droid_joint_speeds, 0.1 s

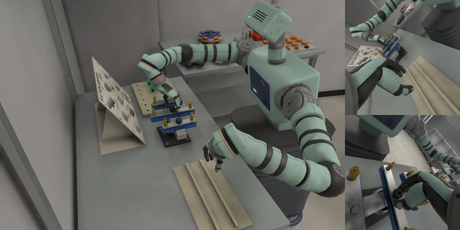R joints 100 33 -61 67 159 -112 -36, 511 9 128, 0 0 -100, -67 74 0, 29, tips 13 18 104, 18 59 105, 4 61 105. L joints 39 82 -1 99 158 -115 -14, 442 356 139, 1 0 -100, -13 99 0, 36, tips 13 -15 104, 18 -64 105, 3 -63 105. Torso joints 178. Base. Camera 656 911 750, -13 -80 -58, -98 18 -3

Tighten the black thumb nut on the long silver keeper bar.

[0.00, 0.00, 0.00, 0.00, 0.00, 0.00, 0.00, 0.72, 0.001, 0.016, 0.000, 0.000, 0.015, 0.006, 0.000, -0.018, 0.000, 0.01, 0.00, -0.01, 0.00, 0.00, 0.00, 0.01, 0.55, 0.000, 0.000, 0.000, 0.000, 0.000, 0.000, 0.000, 0.000, 0.000, 0.000, 0.000, 0.000, 0.00]
